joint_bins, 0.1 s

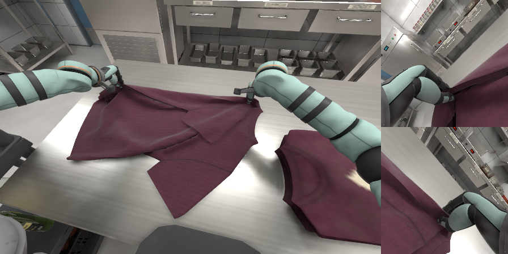R joints 72 34 -50 80 63 -91 82, 657 -98 23, 0 -1 -100, 100 -1 0, 0, tips 13 37 102, 17 49 105, 5 48 105. L joints 67 89 -68 100 51 -36 74, 621 412 77, 32 1 -95, -95 -5 -32, 0, tips 12 -29 106, 16 -42 105, 4 -42 106. Torso joints 180. Base. Head 12 42. Camera 181 19 467, 57 15 -81, 20 -98 -4

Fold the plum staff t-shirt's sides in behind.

128 128 128 128 128 128 128 0 128 128 128 128 128 128 128 128 128 132 131 128 129 135 128 122 0 128 128 128 128 128 128 128 128 128 128 128 128 128 128 128
